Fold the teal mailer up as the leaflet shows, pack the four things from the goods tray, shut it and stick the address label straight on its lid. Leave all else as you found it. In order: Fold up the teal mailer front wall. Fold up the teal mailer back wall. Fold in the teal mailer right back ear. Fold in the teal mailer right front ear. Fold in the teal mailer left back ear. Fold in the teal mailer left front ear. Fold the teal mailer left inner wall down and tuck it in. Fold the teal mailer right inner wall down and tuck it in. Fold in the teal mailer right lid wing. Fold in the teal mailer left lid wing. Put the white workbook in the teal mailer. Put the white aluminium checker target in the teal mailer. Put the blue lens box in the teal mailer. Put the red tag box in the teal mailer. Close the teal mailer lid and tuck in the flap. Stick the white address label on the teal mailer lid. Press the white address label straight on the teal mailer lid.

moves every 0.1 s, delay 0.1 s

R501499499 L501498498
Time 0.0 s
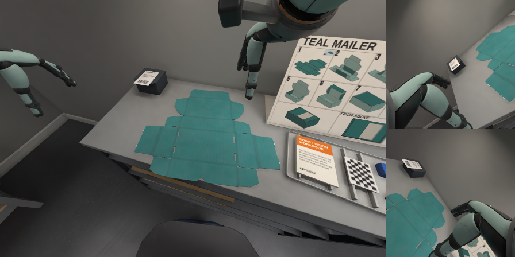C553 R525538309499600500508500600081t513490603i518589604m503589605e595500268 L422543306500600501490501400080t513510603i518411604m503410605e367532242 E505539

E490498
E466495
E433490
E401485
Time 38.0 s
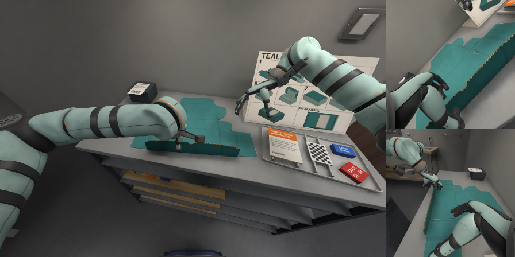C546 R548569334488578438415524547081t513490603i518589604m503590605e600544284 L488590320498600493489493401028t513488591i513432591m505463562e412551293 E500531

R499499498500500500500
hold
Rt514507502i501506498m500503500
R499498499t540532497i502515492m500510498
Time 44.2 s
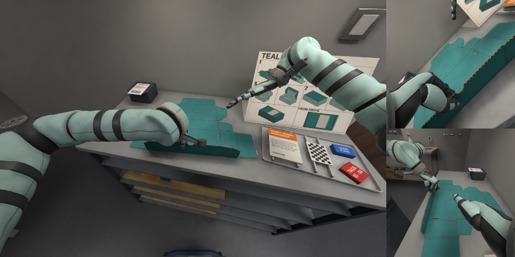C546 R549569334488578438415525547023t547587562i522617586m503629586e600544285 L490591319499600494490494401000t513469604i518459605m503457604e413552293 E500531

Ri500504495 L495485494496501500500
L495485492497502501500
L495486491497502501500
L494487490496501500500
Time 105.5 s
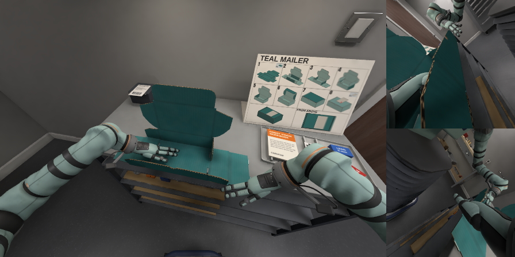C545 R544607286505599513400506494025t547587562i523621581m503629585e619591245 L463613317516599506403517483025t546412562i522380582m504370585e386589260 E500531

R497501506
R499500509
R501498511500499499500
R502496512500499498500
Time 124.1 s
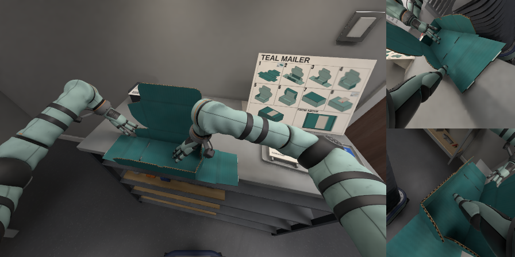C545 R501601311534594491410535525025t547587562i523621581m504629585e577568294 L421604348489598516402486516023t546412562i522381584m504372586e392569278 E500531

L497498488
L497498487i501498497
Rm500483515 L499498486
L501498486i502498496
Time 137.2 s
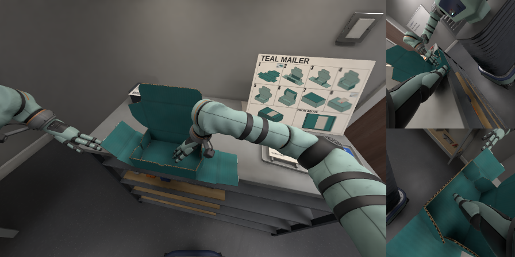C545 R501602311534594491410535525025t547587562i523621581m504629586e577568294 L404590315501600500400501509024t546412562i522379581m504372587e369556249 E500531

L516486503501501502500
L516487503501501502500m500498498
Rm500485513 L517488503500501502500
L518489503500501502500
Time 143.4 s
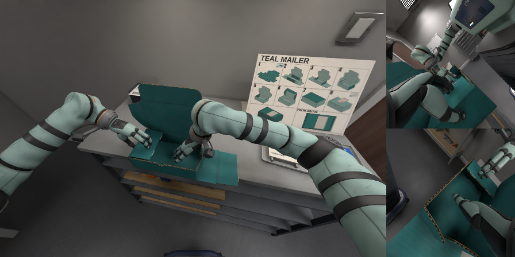C545 R501602311534594491410535525025t547587562i523621581m503629586e577568294 L453590318533594494408533520047t513491605i518431606m504431606e383575267 E500531

Rm501485513 L503505499502499513500t500500499i500504500m500505500
L502506500502500513500t501493499i500504499m500502499
L501506500502500512500t501488499i500506499m500503499
L499504500502500510500t500494500i500502500m500500499
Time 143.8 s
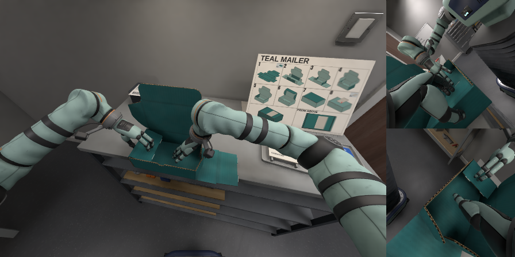C545 R501602311534594491410535525025t547587562i523621581m503629586e577568294 L454593317515599497403516520041t513489604i518437605m504435605e384571270 E500531

L499503500502500507500t500494500i500504500m500503500
Lm500504500
L500500500500500501500t500495500i499506499
Lt500494499m500504499
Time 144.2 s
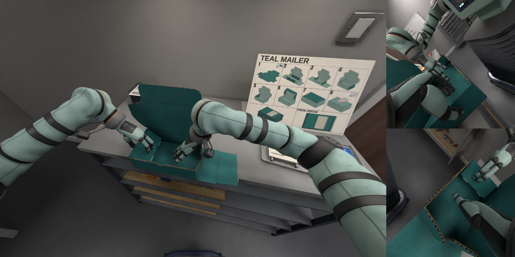C545 R501602311534594491410535525025t547587562i523621581m504629585e577568294 L453594318505600500402505521035t513485604i518438605m504436605e384569271 E500531

Li500506499
hold
Lm500503500
L501501499500500501500
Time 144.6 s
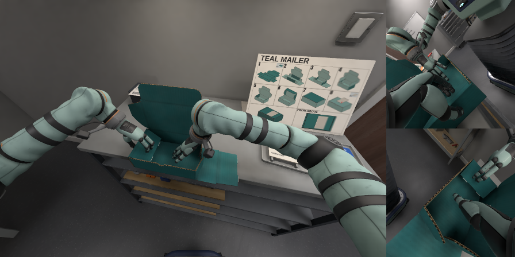C545 R501602311534594491410535525025t547587562i523621581m504629585e577568294 L453594318504600500402504521032t513484604i518440605m504438605e384568271 E500531

L501503499500500502500
L501504500500500502500t500493499
L500504500501500502500t501491499i500504499m500502500
Rm501485514 L498503500t501490499i500505499
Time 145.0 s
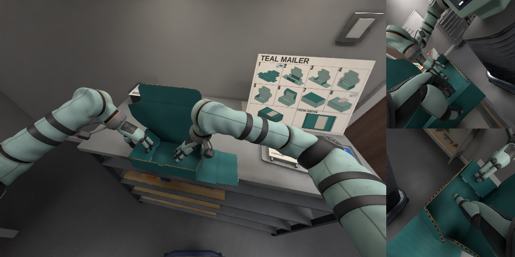C545 R501602311534594491410535525025t547587562i523621581m504629585e577568294 L453595318502600500402502520030t512484604i518442605m504440605e385568271 E500531

L496503501t501490499i499506499m500503500
L497502501t501490498i499507498m500504499
Lt500491498i499509498m500505499
Lt500490498i500510498m500505499
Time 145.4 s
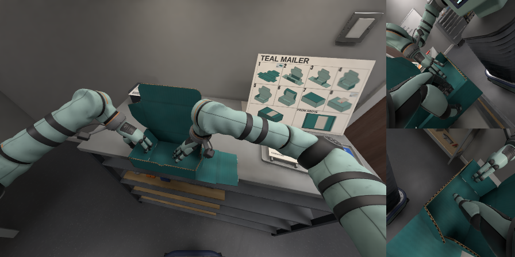C545 R501602311534594491410535525025t547587562i523621581m504629586e577568294 L451596318501600501402501520023t513478604i517443605m504442605e384569271 E500531

Lt500490498
Lt501488497i500509498m500504499
Rm501485513 Lt501486496i500510497m500504499
Lt501485496i500510497m500504499
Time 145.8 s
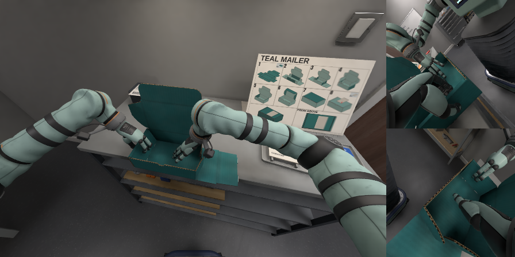C545 R501602311534594491410535525025t547587562i523621581m504629586e577568294 L451596318501600501402501520017t513476603i518447604m504446604e384569271 E500531

Lt501484495i499511496
L500500500t501482494i499511496m500504499
L498500501t501481494i499512496m500505499
L496500502t502480494i500513496
L496501502t502480493i499515495m500506498
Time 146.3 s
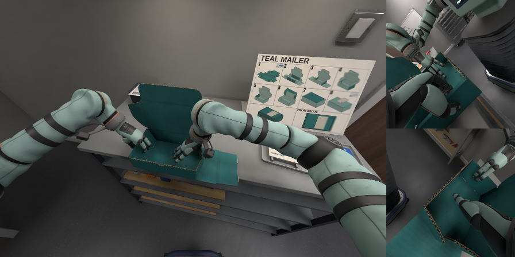C545 R501602311534594491410535525025t547587562i523621581m504629586e577568294 L451596318501600501402501520015t513475603i517448605m503447604e384568270 E500531

L496501502i499516494m500508497
Lt501481493i499518493
Rm501485514 L498501502500500501500t501480492i500519492m501510496
hold
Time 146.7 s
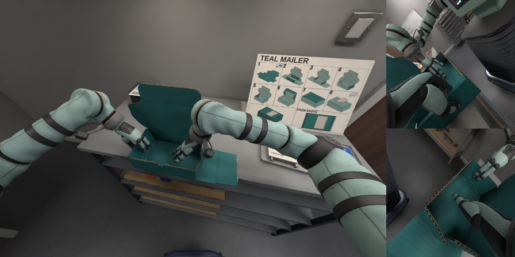C545 R501602311534594490410535525025t547587562i523621581m504629585e576568295 L450596319502600501402502521014t513473603i517447605m503446605e383568270 E500531

Lt502478491i498520492
hold
Rm501484514 Lt501476490i498521491m500510496
Lt502476489m500511496
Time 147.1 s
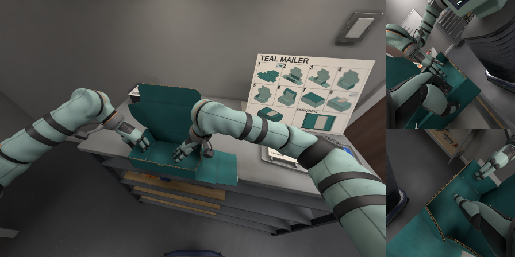C545 R501602311534594490410535525026t547587562i523621581m503630585e576568295 L450596319502600500402502521013t513473603i516447605m504446605e383568271 E500531

Lt503475488i501522490m500511495
Rm501484515
Lt503474487i500523489m500512495
Rm501483515
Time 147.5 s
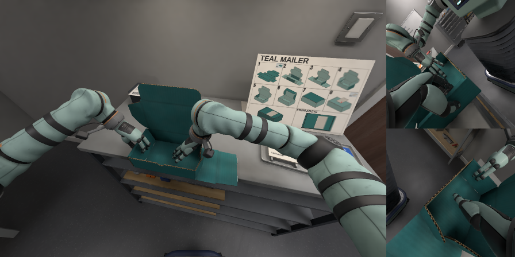C545 R501602311534594490410535525025t547587562i523621581m504629585e576568295 L450596319502600500402502521013t514472603i520447605m504446605e383568271 E500531

R502506499
hold
hold
L498501502500500500500
L497501502500500498500
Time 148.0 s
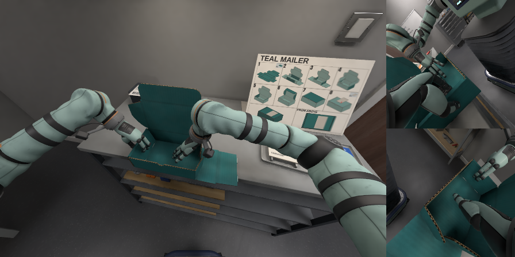C545 R501602311534594491410535525025t547587562i523621581m503629586e576568295 L450596319502600500402502521013t513472603i516447605m503446605e383568271 E500531

L497501502499499496500
L497500501499499495500t502474488
L497500501499500495500
R503507499 L498500502499500495500
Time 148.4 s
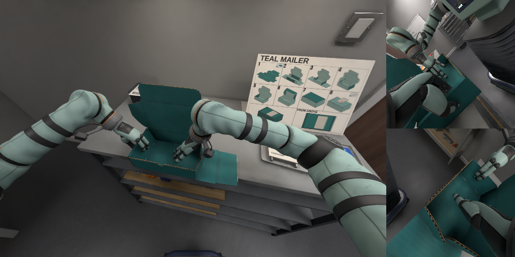C545 R501602311534594491410535525025t547587562i523621581m504629586e577568295 L450596319508600499403508521012t512472603i516447605m503446605e383570269 E500531

L498499501499500494500
L498499501499499494500
L498499501499499494500
L498499501499500494500
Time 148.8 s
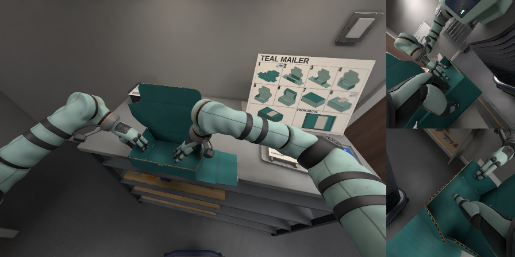C545 R501602311534594491410535525025t547587562i523621581m504629586e577568294 L450596318517599497404517520012t512471603i516447605m503446605e383572268 E500531

L499498501499500495500t502476489
L500498501499500496500
hold
hold
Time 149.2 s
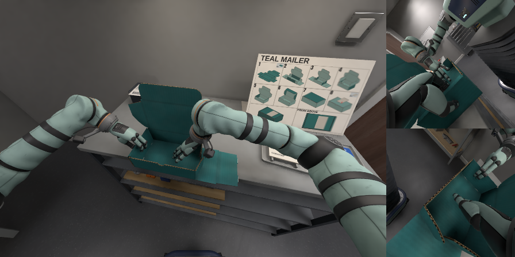C545 R501602311534594491410535525025t547587562i523621581m504629586e577568294 L449596319524597496405524520007t512469602i516450604m503449604e383574266 E500531

Lt502476489i500520491m501508497
Rm501484513
hold
hold
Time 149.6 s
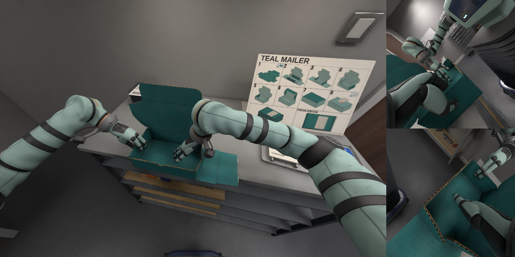C545 R501602311533594491410535525025t547587562i523621581m504628586e577568294 L449596319525597496405525520004t512468603i518453604m504452604e383574266 E500531

hold
L501499499500500502500
Rm501484514 L502499499501500504500
L502500499501500506500
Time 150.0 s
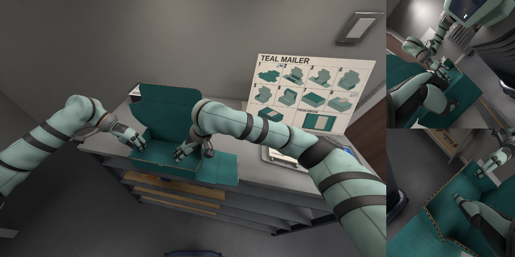C545 R501602311533594491410535525025t547587562i523621581m504628586e577568294 L449596319523597496405524520003t512469603i519453604m504452604e383574266 E500531

L502500499501500507500
L502501500502501507500
Rm501483515 L502501500502501508500t502475487i498519490
L502502500501500508500
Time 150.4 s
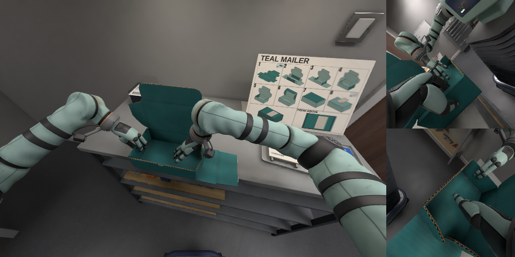C545 R501602311534594491410535526025t547587562i523621581m504629585e577568294 L449596319514599498403514520003t512469603i519453604m504452604e383571268 E500531

L502502500501500507500
Rm501483515 L502502500501500506500
L502503500501500505500
hold
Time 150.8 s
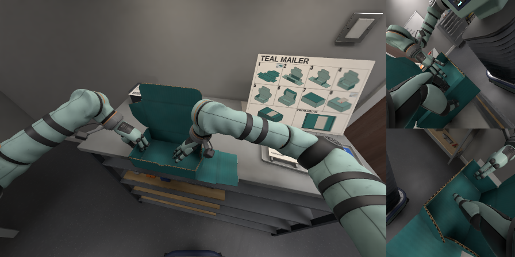C545 R501602311534594491410535526025t547587562i523621581m503629586e577568295 L450596319503600500402503520003t512469603i517453604m504452603e384569270 E500531

hold
hold
L500501500t501486495i500510496m500503499
Lt499500500i500501500m500501500
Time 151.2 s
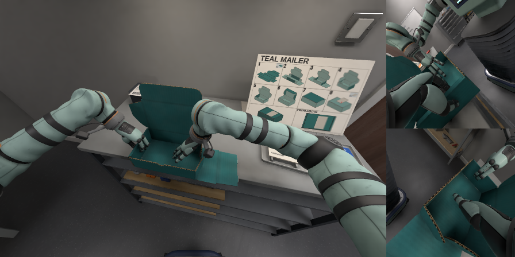C545 R501602311534594491410535526025t547587562i523621581m503629586e577568295 L450596319501600501402501520003t512469603i517454604m504453603e384568271 E500531

Lt500501500i500499500m500499500
L500500500t500501500i499498500m500498500
L500495500t500501500i500498500m500497500
L501489500t500502500i500498500m500497500
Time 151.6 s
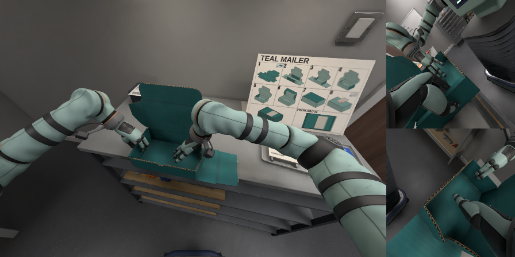C545 R501602311533594491410535525025t547587562i523621581m504629586e577568294 L450596319501600500402501520008t512472603i517451604m504451604e384568270 E500531

Rm501484515 L501482499t500509500i500490500m500491501
L501479499500500501500t500514501i500485501m500485502
L502481500501500505500t501515501i500484501m499485501
Rm501485514 L502485501501499509500
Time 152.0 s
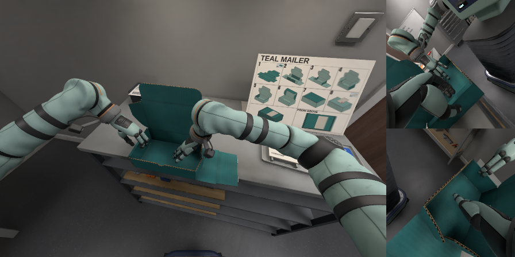C545 R501602311533594491410535525025t547587562i523621581m504629586e577568294 L450589319499600501402499520030t512482604i517440605m505439605e383564271 E500531

Rm501484514 L503488501502498512500
Rm501485513 L503490501502498513500t500502500
L503491501502498513500
L503492502502498512500
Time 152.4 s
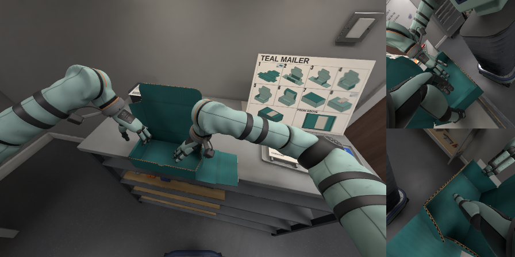C545 R501602311533594491410535525025t547587562i523621581m504629586e577568294 L450584319481598503403481518044t513489605i517433605m504432605e386556276 E500531

L502494502502498511500
L502496502502498510500
L502498502502499508500
L502499501501499506500
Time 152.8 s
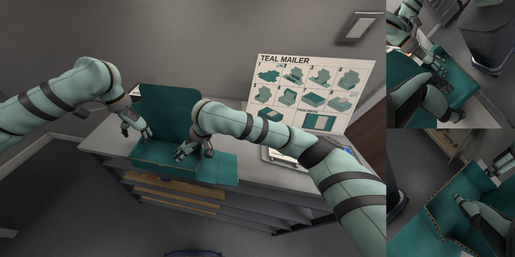C545 R501602311533594491410535525025t547587562i523621581m504629586e577568294 L450582320465593506408465514044t513489605i517432605m504432605e389550280 E500531

hold
L500499500500500501500
Rm501485513 L500499500
hold
Li500499500
Lt513495501i501491500m500496501
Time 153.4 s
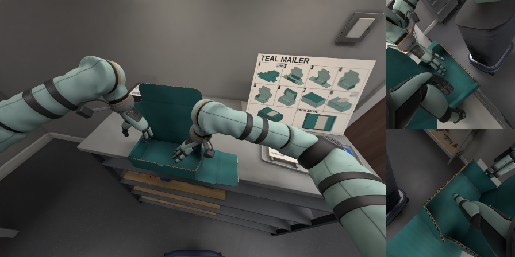C545 R501602311533594491410535525025t547587562i523621581m504629586e577568294 L450582320461592506409461513044t513489605i517432605m504432605e391549281 E500531

Lt535476494i502475495m500481502
Lt545456481i504460486m500460496
Lt531443467i504459479m500454488
Lt504444462i503475484m500465484
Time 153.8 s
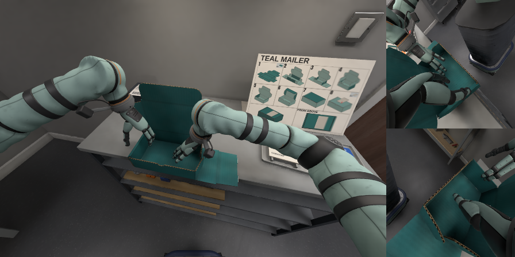C545 R501602311533594491410535525025t547587562i523621581m504629586e577568294 L450582320461592506409461513047t555461595i520400598m503403606e391549281 E500531

Lt489462473
Lt485481488i501497496m500491492
Lt490494499i500496495m500493493
R502505499 Lt495498500
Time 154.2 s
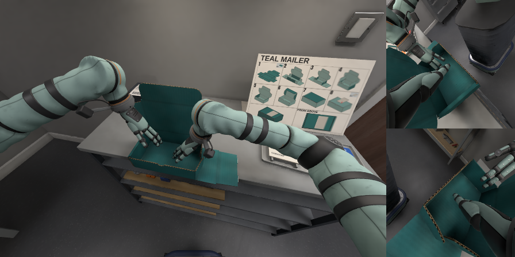C545 R501602311533594491410535525025t547587562i523621581m504629586e577568294 L450582320461592506409461513022t550414562i522383585m503376590e391549281 E500531

R502497499 L501500500m500497497
R503486498 L502502500i500499499
R506474496499501498500 L503504499
R510466493501501503500m499499501 L503505498
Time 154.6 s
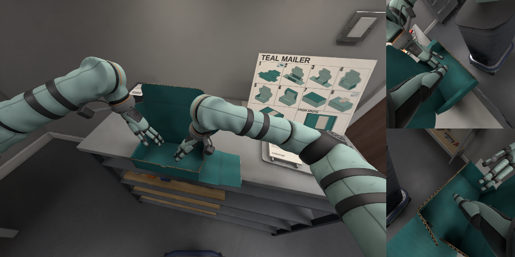C546 R502597310536593489411537525019t547587562i523621581m505616597e577564294 L451583320461592506409461513025t547413563i522379581m503372586e391549280 E500531

R517467488501501506500m499508494 L504505498
R523473484501501507500m499510491e530496490 L504505498
R529482482502502508500m500508492 L503506499
R533491482502502509500m500507493 L503506500
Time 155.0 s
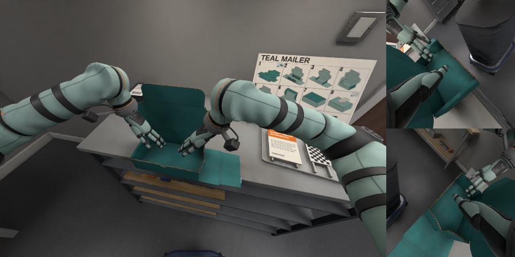C545 R510584305526596492408527528022t547587562i523621581m504623591e586558292 L452586320461592506409461513025t547413563i522379581m503372586e391551281 E500531

R535497482502502508500 L503505500
R536501482502502507500 L502506499
R535504482502501506500e539515464 L501506498501500501500
R534507483501501506500 L502506498e503509502
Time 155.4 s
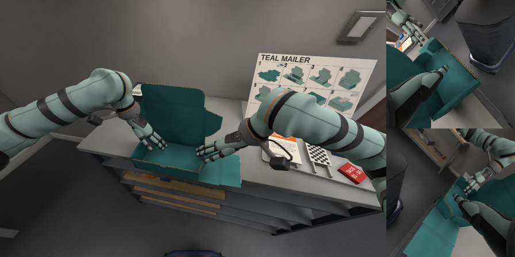C545 R524584298513599496406514531025t547587562i523621581m504629586e605561280 L452589320461592506409460513025t547413563i522379581m503372586e392553281 E500531

R535508484501501506500 L502506499500500500500
R535509484502502506500 L501506500
R533511484502502506500 L500505499
R532515483502501505500e523514445 L500506498
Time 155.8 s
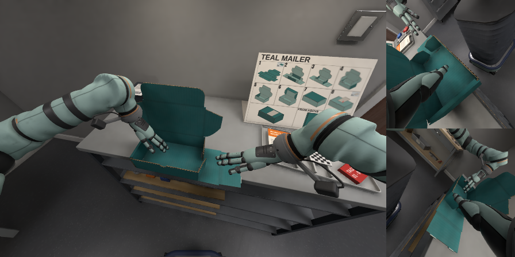C546 R539588291503600499406503534025t547587562i523621581m504629586e621566260 L453592320460592506409460513025t547413563i522379581m503372586e392555281 E500531

R531518484502501505500 L501506499
R530520485501501505500 L501506500
R528523486501501505500e503526447 L500507500
R525525487502501504500 L500506499
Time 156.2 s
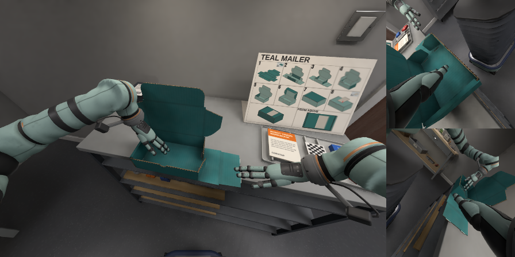C545 R552596285494600501406494535025t547587562i523621581m504629586e629573235 L453595320460592506409460513025t547413563i522379581m503372586e392558281 E500531

R521526489502501503500 L500505499
R515526491 L500504499
R509522494500501500500 L500504499
R505516496e492513488 L499503500
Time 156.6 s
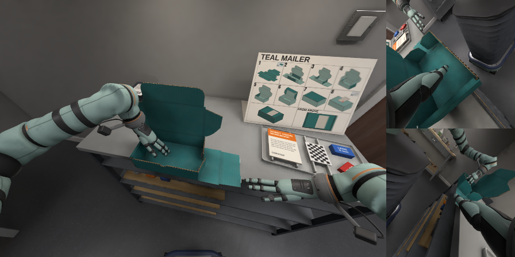C545 R560607281489599503407489536025t547587562i523621581m504629586e627585216 L454597320460592506409460513025t547413563i522379581m503372586e392559281 E500531

R502509498 L499501500
hold
hold
hold
hold
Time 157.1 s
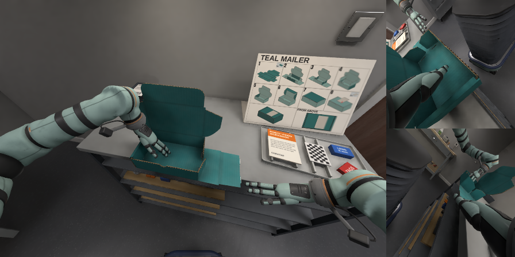C545 R561611280489599503407489536025t547587562i523621581m504629586e624589212 L454599321460592506409460513025t547413563i522379581m503372586e393560281 E500531

Lm501499499
L499499498
L498499498
hold
Lm500501501
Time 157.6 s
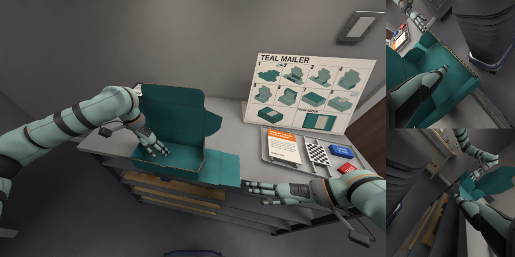C545 R561611280489599503407489536025t547587562i523621581m504629586e625588212 L453599320460592506409460513025t547413563i522379581m504370585e392560281 E500531

hold
L500499499
L500502499
L500505499
L499507499
L499507499m499501501
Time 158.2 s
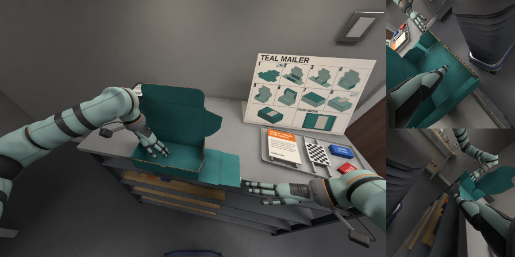C545 R561611280489599503407489536025t547587562i523621581m504629586e625589212 L453600321461592506409461513025t547413563i522379581m504371585e392561281 E500531

hold
R500499500
L500504500m500502503
hold
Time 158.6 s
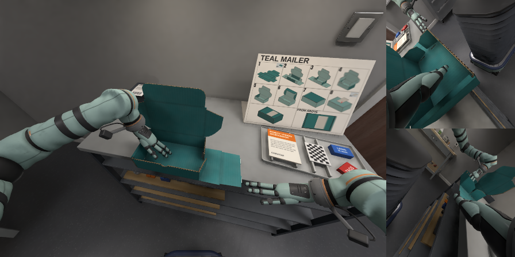C545 R561612281490599503407489536025t547587562i523621581m504629586e625589213 L454601321463593506408463513026t547413563i522379581m504369582e392562280 E500531

L499504499
Lm499504506
hold
Lm500506507
Lm500506508
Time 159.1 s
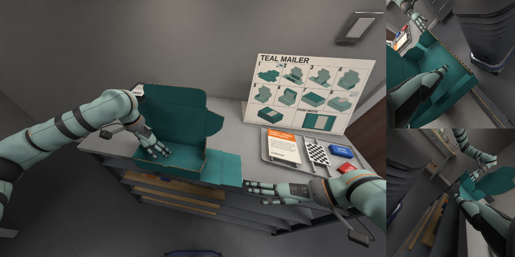C545 R561612281489599503407489536025t547587562i523621581m504629586e625589213 L453601321464593506408463513027t547413563i522379581m503367581e392563280 E500531

L499504499m500507508
R503502498 L499505499m500507509
R506506497 Lm500508509
R503508498 L499505499
R499509500 Lm500509510
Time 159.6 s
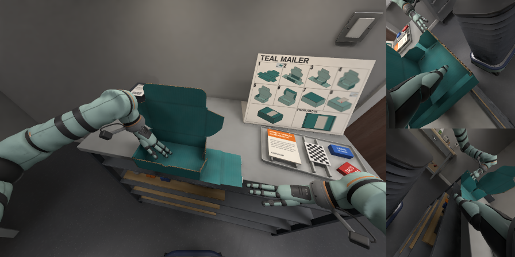C545 R562614280489599503407489536025t547587562i523621581m504629586e624589211 L454601321464593506408464513027t547413563i522379581m503368582e392563280 E500531

R494506501 Lm501510511
R490502502 L498506500m501511511
R488499502 Lm501511512
R489498501
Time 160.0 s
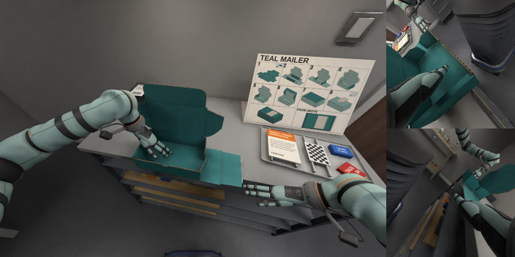C545 R559616281490599503407489536025t547587562i523621581m504629586e623592212 L454601321465593506407464513026t547413563i522379581m504368582e392563280 E500531

R493498501
Lm500512513
Lm500513513
Lm500514514
L498506499m500515514
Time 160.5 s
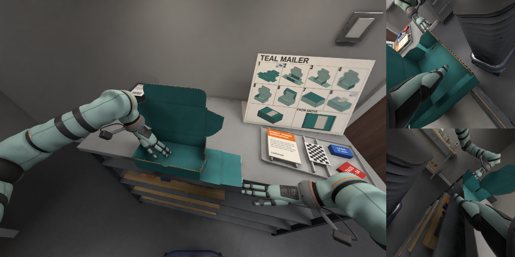C545 R557616281489599503407489536025t547587562i523621581m504629586e622592214 L454601321465594506407465513026t547413563i522379581m504369583e391563280 E500531

Lm500515514
R499499500 Lm500515514
R499499501
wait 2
Lm500515514
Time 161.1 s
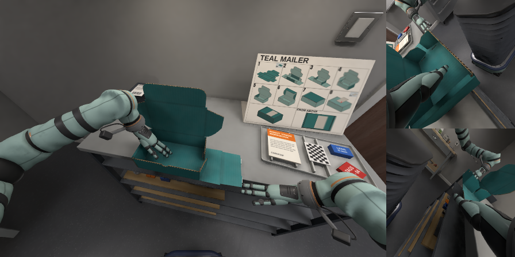C545 R557616281489599503407489536025t547587562i523621581m504629586e622592215 L454601321466594506407465513026t547413563i522379581m504370584e391563280 E500531

hold
R498497500 Lm500515515
R497493500500500499500
R496488501 Lm500516515
R496484501499499499500m500501499e505492514
R495482501499499498500m500501498 Lm500516515
